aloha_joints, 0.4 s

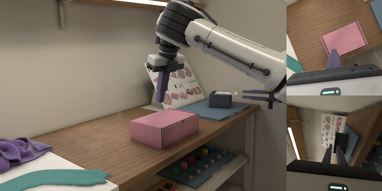R joints -13 40 39 87 119 -44 15, 514 -568 86, 98 20 1, 0 1 -100, 18. L joints 120 20 -107 78 107 -76 39, 577 76 177, 29 -8 -95, -27 -96 0, 0. Torso joints 307. Base. Camera -17 806 380, 67 -72 -20, -74 -67 -4
[2.092, 0.350, -1.876, 1.368, 1.876, -1.327, 0.688, 0.00, -0.221, 0.703, 0.681, 1.511, 2.079, -0.771, 0.270, 0.14, 0.307, 0.000, 0.000, 0.000]

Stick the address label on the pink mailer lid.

[2.091, 0.351, -1.876, 1.369, 1.876, -1.327, 0.689, 0.00, -0.154, 0.736, 0.598, 1.470, 2.084, -0.729, 0.263, 0.11, 0.307, 0.000, 0.000, 0.000]
